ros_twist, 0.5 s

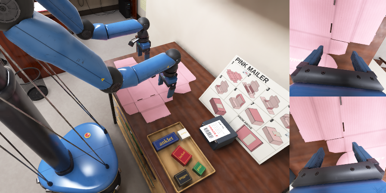R 576 -110 66, -1 5 -100, 0 100 5, 90. L 587 192 66, 1 -6 -100, 0 100 -6, 90. Base. Camera 170 -642 764, 30 58 -76, 90 -44 3

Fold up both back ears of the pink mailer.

right_twist: {linear: {x: 0.022, y: -0.001, z: 0.002}, angular: {x: 0.00, y: 0.00, z: 0.00}}
right_gripper: {position: 0.090}
left_twist: {linear: {x: 0.000, y: 0.000, z: 0.000}, angular: {x: 0.00, y: 0.00, z: 0.00}}
left_gripper: {position: 0.090}
cmd_vel: {linear: {x: -0.001, y: 0.000}, angular: {z: 0.000}}
